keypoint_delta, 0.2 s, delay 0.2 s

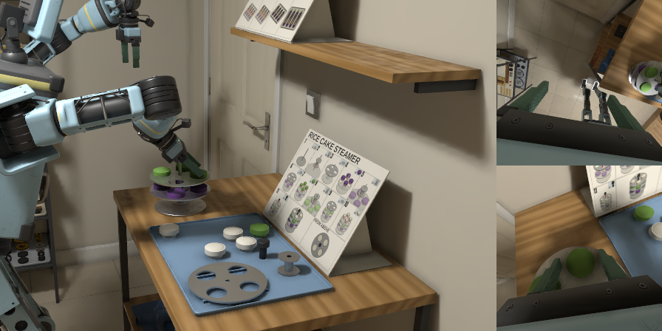R -143 591 1726, 69 71 14, 20 0 -98, 69. L -409 322 2088, 0 100 0, 48 0 -88, 110. Base. Camera 725, 1 32 95, 100 -2 0

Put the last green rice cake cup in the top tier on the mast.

R541472456478506514498507519 L500500500 B500500500
